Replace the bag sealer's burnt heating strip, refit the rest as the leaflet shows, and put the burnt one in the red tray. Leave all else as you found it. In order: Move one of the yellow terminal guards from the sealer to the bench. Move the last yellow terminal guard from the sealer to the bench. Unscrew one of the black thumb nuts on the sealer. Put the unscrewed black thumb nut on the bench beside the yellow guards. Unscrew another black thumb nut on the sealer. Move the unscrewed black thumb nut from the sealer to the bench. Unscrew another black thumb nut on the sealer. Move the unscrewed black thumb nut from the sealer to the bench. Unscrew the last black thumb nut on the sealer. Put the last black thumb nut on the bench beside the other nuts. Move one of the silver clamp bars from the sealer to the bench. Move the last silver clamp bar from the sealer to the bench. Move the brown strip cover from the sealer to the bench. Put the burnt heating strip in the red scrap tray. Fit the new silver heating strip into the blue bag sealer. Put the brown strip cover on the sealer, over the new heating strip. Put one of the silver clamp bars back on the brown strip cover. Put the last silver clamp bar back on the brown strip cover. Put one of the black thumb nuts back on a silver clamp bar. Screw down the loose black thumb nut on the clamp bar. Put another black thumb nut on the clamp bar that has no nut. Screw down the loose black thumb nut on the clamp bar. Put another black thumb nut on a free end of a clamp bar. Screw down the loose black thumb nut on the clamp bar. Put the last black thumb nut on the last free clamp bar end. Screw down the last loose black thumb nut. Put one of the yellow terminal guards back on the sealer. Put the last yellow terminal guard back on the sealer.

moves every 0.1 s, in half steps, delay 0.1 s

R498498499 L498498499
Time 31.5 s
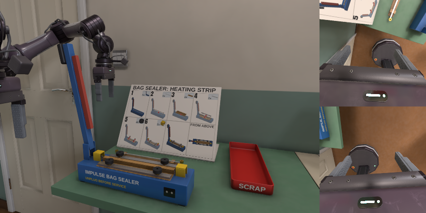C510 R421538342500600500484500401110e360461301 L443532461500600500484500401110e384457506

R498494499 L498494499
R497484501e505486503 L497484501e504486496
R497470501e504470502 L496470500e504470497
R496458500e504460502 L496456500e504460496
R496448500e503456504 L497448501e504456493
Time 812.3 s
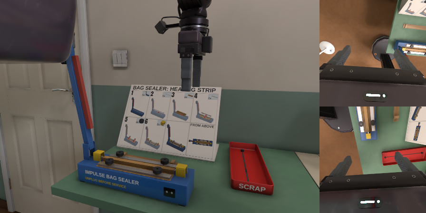C510 R520513379500600501536500593110e559433317 L404488452500600500594500465110e349412401

hold
hold
hold
hold
hold
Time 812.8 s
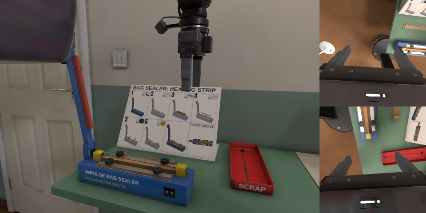C510 R520513379500600501536500593110e559433317 L404488452500600500594500465110e349412401

done
